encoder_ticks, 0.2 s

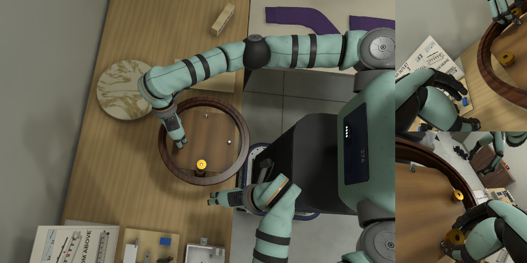R joints 81 19 -39 48 133 -117 -35, 549 -6 1008, -1 -1 -100, -44 90 0, 22, tips 13 22 104, 21 55 105, 6 56 105. L joints 75 61 -57 141 107 -136 152, 398 160 1036, 0 0 -100, -97 -25 0, 39, tips 12 -14 104, 20 -65 105, 5 -65 105. Torso joints 265. Base. Camera 484 191 1841, 1 -25 -97, -99 -11 2
2967,2262,1601,2599,3560,716,1651,22,13,22,104,21,55,105,6,56,105,2899,2738,1402,3647,3267,504,3783,39,12,-14,104,20,-65,105,5,-65,105,265,0,0,2048

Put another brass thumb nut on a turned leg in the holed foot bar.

2965,2262,1602,2602,3554,721,1648,7,15,34,101,19,48,103,6,50,103,2898,2739,1403,3648,3267,505,3781,40,13,-13,104,20,-65,105,5,-65,105,265,0,0,2048
